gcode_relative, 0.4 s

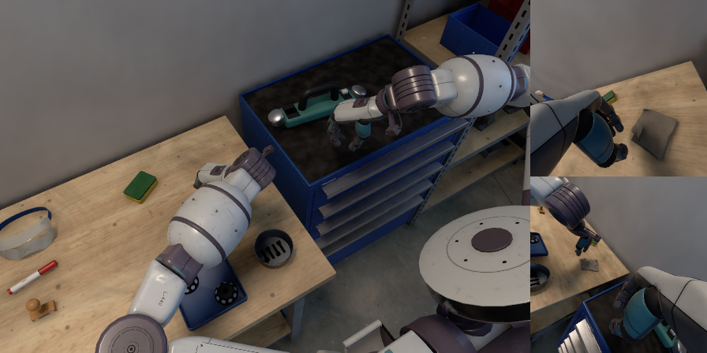R 619 -63 219, 1 1 -100, 87 50 1, 20, tips 22 38 153, 30 78 154, 6 78 154. L 731 284 87, 6 6 -100, -81 -58 -8, 24, tips 21 -35 153, 30 -80 154, 6 -80 154. Camera 121 438 1032, 51 -26 -82, -49 -87 -3

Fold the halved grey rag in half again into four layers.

T1 G91 G1 X0.0 Y1.1 Z0.0 A0.0 B0.0 C0.0 S19.5
T2 G91 G1 X-3.8 Y33.0 Z-5.4 A-2.6 B2.8 C-3.3 S24.5
